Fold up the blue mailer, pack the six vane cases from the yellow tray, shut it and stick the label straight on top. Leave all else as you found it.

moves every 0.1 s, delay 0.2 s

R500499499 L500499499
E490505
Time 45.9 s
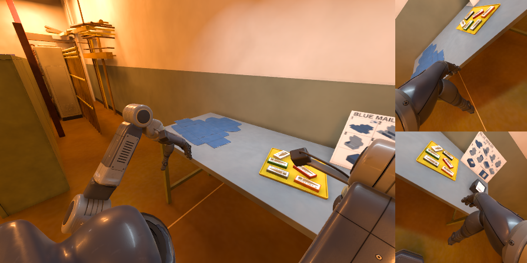C525 R573582303500600500578500563096t515488623i521606624m504606625r487607622l472604602e506583257 L478590373500600500422500437096t515512623i521394624m504394625r487393622l472396602e423596321 E551524

R500500498 E466519
E433537
L500499498 E401555
E378567
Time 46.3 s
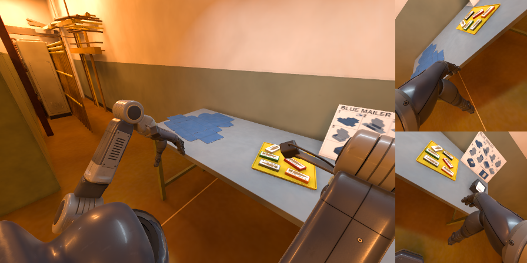C529 R563580311500600500570500572096t515488623i521606624m504606625r487607622l472604602e503582258 L461588370500600500431500428096t515512623i521394624m504394625r487393622l472396602e412595312 E544528

E369572
E377568
E399556
E434537
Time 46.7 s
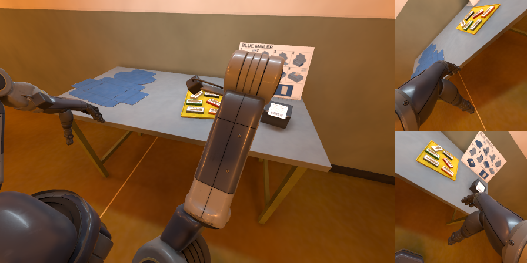C546 R510573335500600500523500597096t515488623i521606624m504606625r487607622l472604602e485575258 L392582332500600500477500403096t515512623i521394624m504394625r487393622l472396602e381588258 E513545

hold
R501499499
hold
hold
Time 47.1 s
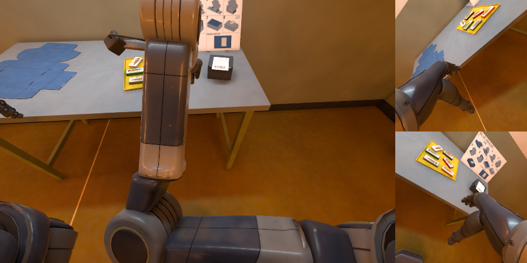C553 R486571336500600500500500600096t515488623i521606624m504606625r487607622l472604602e479572256 L372579307500600500500500400096t515512623i521394624m504394625r487393622l472396602e377585232 E500553

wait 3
R501498499 L501497499
R501493499e500494500 L501493499e500494500
R501487499e500487500 L501487499e501488500
R501482499e500482499 L501481499e501483500
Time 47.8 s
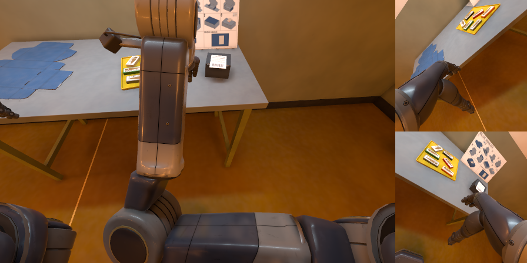C553 R486570336500600500500500600096t515488623i521606624m504606625r487607622l472604602e479571256 L371578307500600500500500400096t515512623i521394624m504394625r487393622l472396602e377584232 E500553

R501478499e500479500 L501477499e500479500
R501473499e500476501 L501473499e499476501
R501473499e500475502 L501473499e499475501
R501475499e500476501 L501475499e499476500
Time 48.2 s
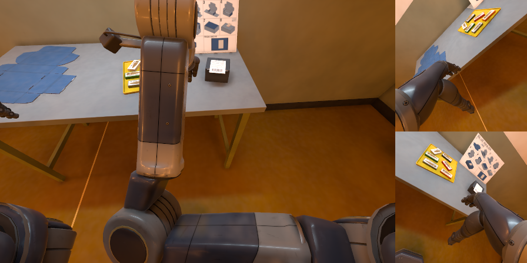C553 R485570336500600500500500600096t515488623i521606624m504606625r487607622l472604602e479570256 L371578307500600500500500400096t515512623i521394624m504394625r487393622l472396602e377583232 E500553

R501477499e500478500 L501477499e500478500
R501478499e500479500 L501478499e500480500
R502479499e500480500 L501478499e500480500
R502481499e500481499 L501480499e500481500
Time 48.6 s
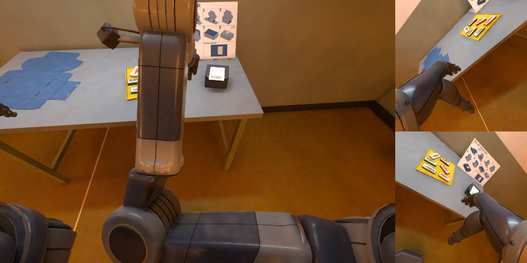C553 R485569336500600500500500600096t515488623i521606624m504606625r487607622l472604602e479570256 L371577307500600500500500400096t515512623i521394624m504394625r487393622l472396602e376583232 E500553

R501480499e500481500 L502480499e500481500
R501481498e500482500 L502481499e501482500
R501479499e500480500 L501478499e500480500
R501479499e500480499 L501479498e500480500
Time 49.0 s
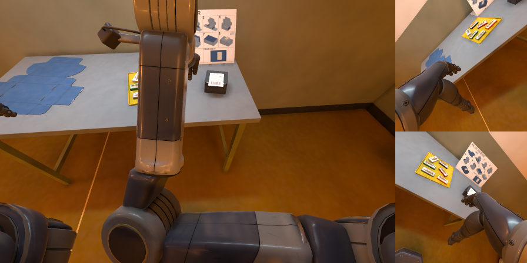C553 R486568336500600500500500600096t515488623i521606624m504606625r487607622l472604602e479570256 L371577307500600500500500400096t515512623i521394624m504394625r487393622l472396602e377583232 E500553

R501479499e500480500 L501479498e500481500
R501480499e500481500 L501480499e500481500
R501481499e500481500 L501480499e500481501
R501481499e500482499 L501481499e501482500
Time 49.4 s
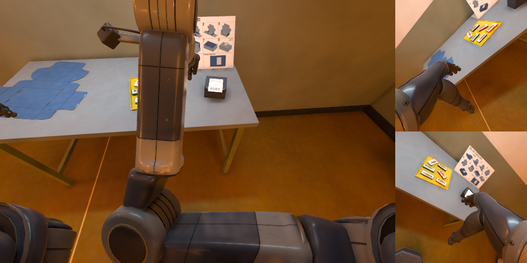C553 R486568336500600500500500600096t515488623i521606624m504606625r487607622l472604602e479570256 L371577307500600500500500400096t515512623i521394624m504394625r487393622l472396602e376583232 E500553

R501483498e500483498 L501483499e502483499
R502487498e500486498 L501487499e502486498
R502493499 L501492499
R501498499
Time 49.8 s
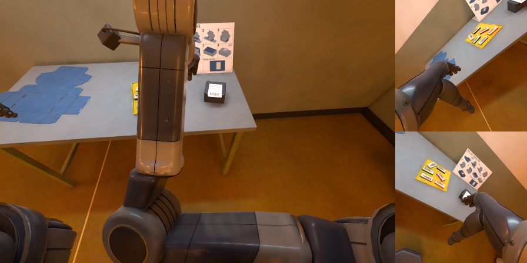C553 R486570336500600500500500600096t515488623i521606624m504606625r487607622l472604602e479571256 L371579307500600500500500400096t515512623i521394624m504394625r487393622l472396602e377584231 E500553

hold
hold
hold
hold
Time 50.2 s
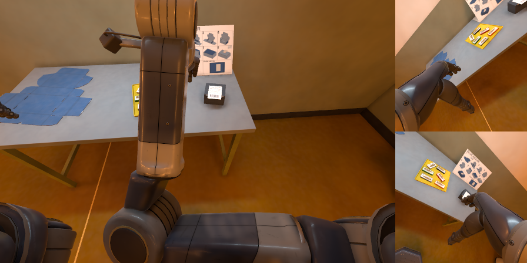C553 R486570336500600500500500600096t515488623i521606624m504606625r487607622l472604602e479572256 L371579307500600500500500400096t515512623i521394624m504394625r487393622l472396602e377585232 E500553

R502498499
R501496501501499500500
R500492505503498500500e502501507
R500487509505497501500e503503511
R500483512507495501500e505502518
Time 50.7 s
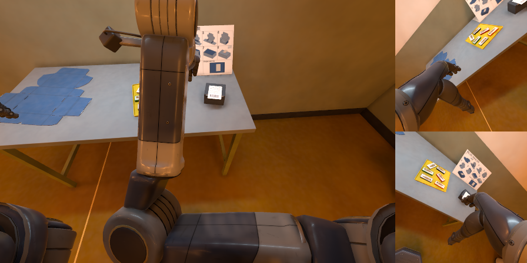C553 R485569337500600501499499600096t515488623i521606624m504606625r487607622l472604602e479572257 L371579307500600500500500400096t515512623i521394624m504394625r487393622l472396602e377585232 E500553

R500478515509493500500e507503523
R499474517510492498500e509503526
R499471518512490497500e511504528
R499470519513488495500e515504533
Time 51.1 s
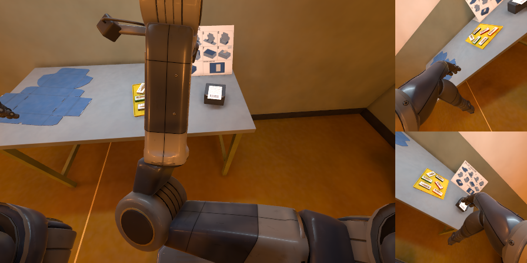C553 R485561344500599512490488599096t515488623i521606624m504606625r487607622l472604602e482573266 L371579307500600500500500400096t515512623i521394624m504394625r487393622l472396602e377585231 E500553

R499471519513487493500e519505536
R499473519513487491500e523505538
R498478519512486488500e528506539
R498485519511484485500e532504539
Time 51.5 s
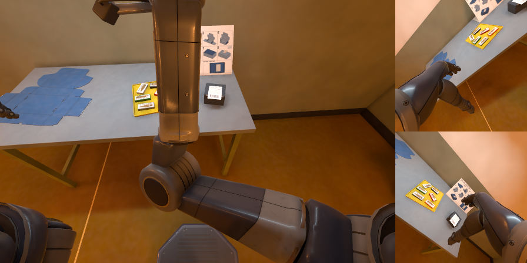C553 R484548353506595531471471591096t515488623i521606624m504606625r487607622l472604602e490575282 L371579307500600500500500400096t515512623i521394624m504394625r487393622l472396602e377585231 E500553

R500493518509484482500e537505538
R502503518506484479500e541505536
R505514519502484478500e545503534
R510525520499484477500e549503531
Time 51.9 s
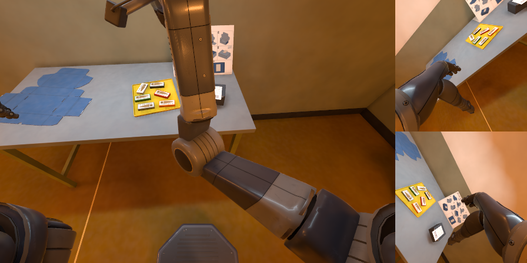C553 R483543362520586548443470577096t515488623i521606624m504606625r487607622l472604602e506577299 L371579307500600500500500400096t515512623i521394624m504394625r487393622l472396602e377585231 E500553

R517535520495485476500e551504526
R524544519491486477500e553504521
R532552517488488478500e555503517
R539557514484489480500e555502512
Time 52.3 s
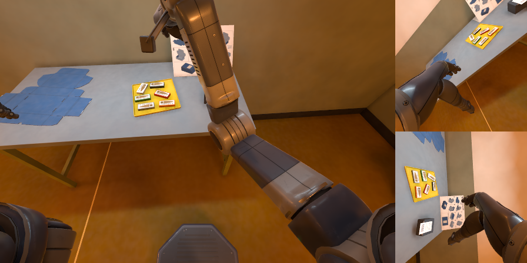C553 R489555372539577551421499561096t515488623i521606624m504606625r487607622l472604602e528579310 L371579307500600500500500400096t515512623i521394624m504394625r487393622l472396602e377585231 E500553

R546560510481491482500e552500508
R551560505480493485500e551501503
R554558499479494488500e549501499
R554555494479496491500e545500496
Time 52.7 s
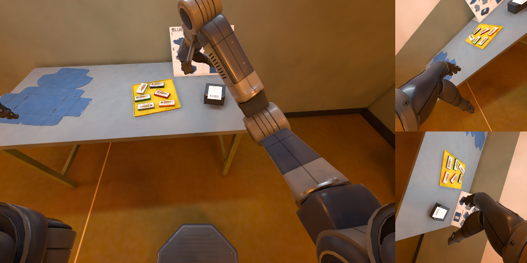C553 R507581377555574539418537544096t515488623i521606624m504606625r487607622l472604602e552580314 L371579307500600500500500400096t515512623i521394624m504394625r487393622l472396602e377585231 E500553

R554550490479498494500e540500494
R551545486480499496500e537500492
R547539483482500498500e533500491
R542533483484501499500e528500490
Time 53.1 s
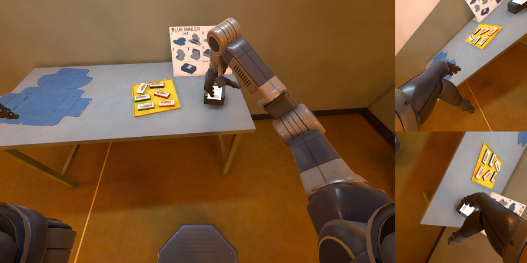C553 R531605374563575519423559524096t515488623i521606624m504606625r487607622l472604602e570580311 L371579307500600500500500400096t515512623i521394624m504394625r487393622l472396602e377585231 E500553

R536527483486501500500e522499492
R529522485489501501500e518499493
R522516487492501501500e513501494
R515510490494501500500e508500496
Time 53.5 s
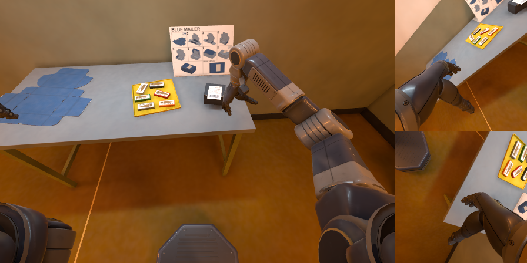C553 R548619366565576501424564510096t515488623i521606624m504606625r487607622l472604602e581580307 L371579307500600500500500400096t515512623i521394624m504394625r487393622l472396602e377585231 E500553

R508505494497501500500e504498499
hold
hold
hold
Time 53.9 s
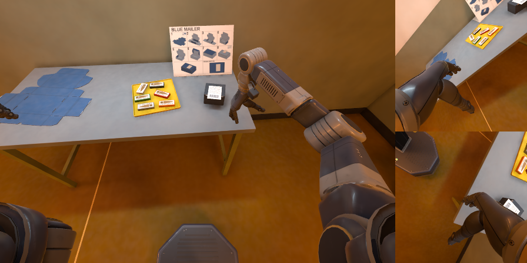C553 R553623363564576494424565507096t515488623i521606624m504606625r487607622l472604602e584580306 L371579307500600500500500400096t515512623i521394624m504394625r487393622l472396602e377585231 E500553

hold
hold
R502499498
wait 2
L503501501500502501500
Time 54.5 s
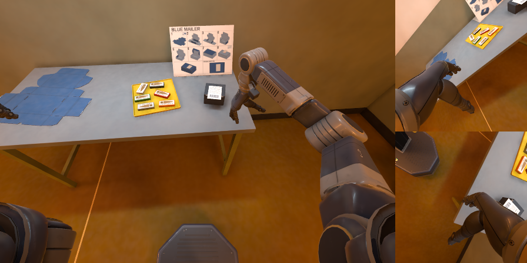C553 R553623362564576495424565507096t515488623i521606624m504606625r487607622l472604602e584580306 L371579307500600500500500400096t515512623i521394624m504394625r487393622l472396602e377585231 E500553

L509510513496510504500
L516519526493518507500
L519524532491522508500
L520524532491523509500
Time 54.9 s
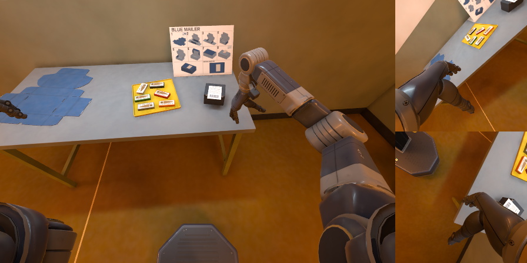C553 R553623363564576495424565507096t515488623i521606624m504606625r487607622l472604602e584580306 L374583313494600495486494401096t515512623i521394624m504394625r487393622l472396602e376585237 E500553

L520524531491523509500
L520524530492523508500e500491532
L519524530492523508500
L519524530492523509500
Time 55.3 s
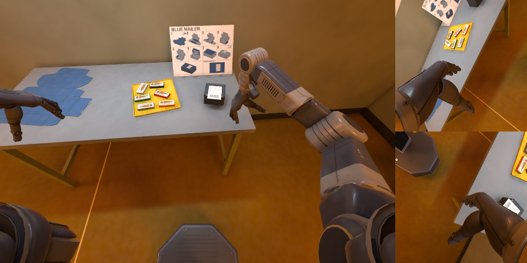C553 R553623362564576495424565507096t515488623i521606624m504606625r487607622l472604602e584580306 L382595326478596485454476414096t515512623i521394624m504394625r487393622l472396602e375582250 E500553

L520524531492523509500
L520524531491523508500
L520524530491523508500
L519524529492523509500
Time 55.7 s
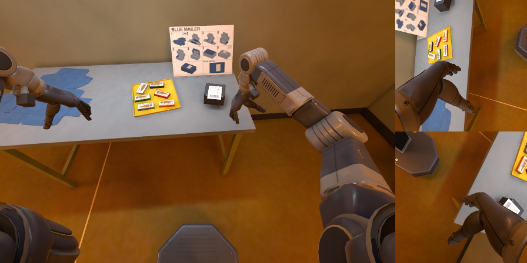C553 R553623362564576495424565507096t515488623i521606624m504606625r487607622l472604602e584580305 L389606340460590483432459439096t515512623i521394624m504394625r487393622l472396602e378578267 E500553

L519524529492523509500
L519524529492523508500
L519524529492523508500e526491539
L518522527492522508500
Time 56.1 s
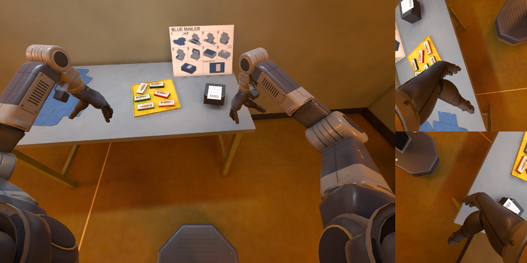C553 R553623362564576495424564507096t515488623i521606624m504606625r487607622l472604602e584580305 L396617354444582488423443472096t515512623i521394624m504394625r487393622l472396602e387576284 E500553

L511513516496514505500
L504504504
hold
hold
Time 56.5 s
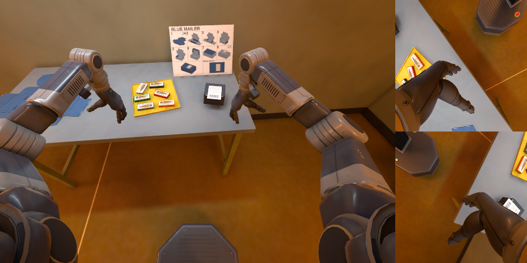C553 R553623362564576495424564507096t515488623i521606624m504606625r487607622l472604602e584580305 L400623362436576495424436494096t515512623i521394624m504394625r487393622l472396602e394574293 E500553

L501499499500500500500
hold
L501499499t505497501i500497499m500499500
Lt534476502i501487494m500492499r500497499
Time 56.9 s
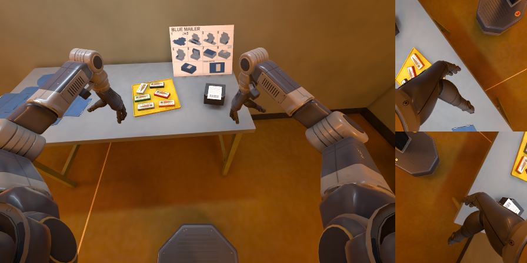C553 R553623362564576495424564507096t515488623i521606624m504606625r487607622l472604602e584580305 L401623362436577495424436493096t515512623i521394624m504394625r487393622l472396602e394574293 E500553

Lt557446489i503478488m500478495r499488496l498496497
Lt553420469i505469477m500465486r497476488l494493495
Lt515412454i504475479m500468484r496473484l491487489
Lt486435462m500480487r497481487l490484486
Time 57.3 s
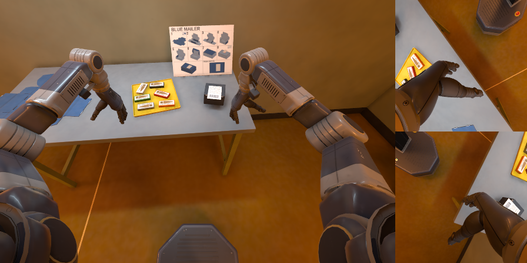C553 R553623362564576495424564507096t515488623i521606624m504606625r487607622l472604602e584580305 L401623362436577495424436493076t573463614i524373613m504371620r486380617l470394601e394574293 E500553

Li501494493m501490491r498488490l494489489
Lt488489494i501496495m501493493r499491491l497494493
Lt492495498l499497496
Rt505503501i500503499 Lm500498497l498496495
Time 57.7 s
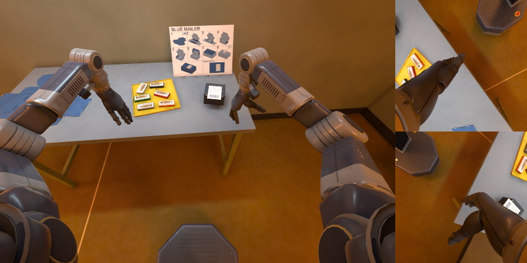C553 R553623362564576495424564507096t515488623i521606624m504606625r487607622l472604602e584580305 L401623362436577495424436493029t560399576i526361603m505349605r483358601l462382591e394574293 E500553

Rt534524502i501513494m500508499r500503499 Lm500499498
Rt557554489i503522488m500522495r499512496l498504497 Lt499499499m500499499l499496495
Rt553580469i505532477m500535486r497525488l494507495 Lm499500500
Rt515588454i504525479m500532484r496528484l491513489 Lm500501501
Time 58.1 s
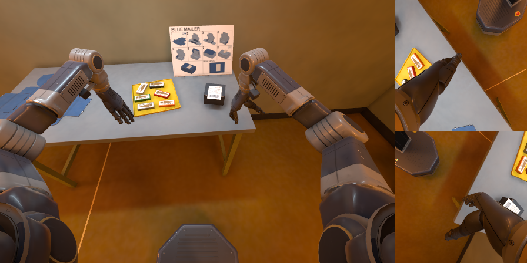C553 R553623362564576495424564507092t549510624i522617619m504616624r487611620l472605602e584580305 L401623362436577495424436493028t556397575i526361602m505346601r483355597l460380589e394574293 E500553

Rt485566461i503515486m501520486r497519486l490516486
Rm501510491r498510491l494511489
Rt485513493i501503496m500507493r499506493l497506493
Rt493504498i500503496r499506494l499503496
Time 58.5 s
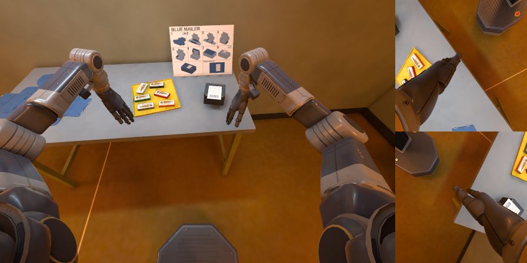C553 R553623362564576495424564507030t562599577i526641600m505648607r483639604l462618591e584580305 L401623362436577495424436493027t556396574i526361602m505347602r483355597l461379588e394574293 E500553

Rl498504495 B500501500
B501504500
Rl499504495 B503509499
B504514499
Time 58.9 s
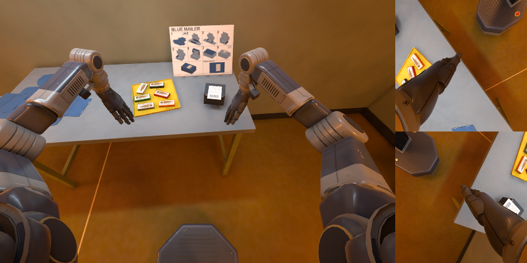C553 R553623362564577495424564507029t555603575i526641600m504653602r483645598l461620589e584580305 L400623362436577495424436493027t556396574i526361602m505347602r483355597l461379588e394574293 E500553

Rt500501500 B505518499
B507523498
B508527498
B509531498
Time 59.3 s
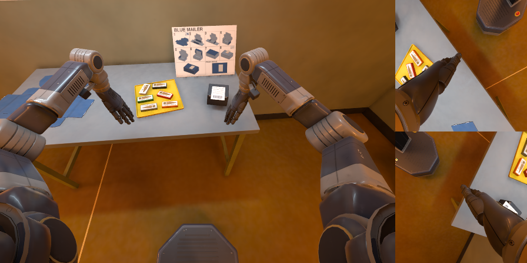C553 R553623362564577495424564507028t556604575i526641600m504653602r482645598l461621588e584580305 L400623362436577495424436493027t556396574i526361602m505347602r483355597l461379588e394574293 E500553

B510535498
B511539497
B512543496
B514547496
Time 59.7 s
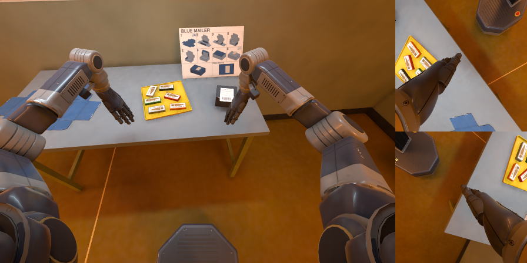C553 R553623362564577495424564507028t555604575i526641600m504653602r482645598l461621588e584580305 L400623362436577495424436493027t556396574i526361602m505347602r483355597l461379588e394574293 E500553

B515550497
B515553497
B516556496
B517559495
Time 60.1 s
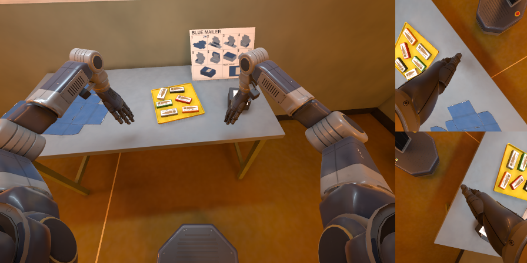C553 R553623362564577495424564507028t555604575i526641600m504653602r482645598l461621588e584580305 L400623362436577495424436493027t556396574i526361602m505347602r483355597l461379588e394574293 E500553

B518562495
B518564495
B519565495
B520566495
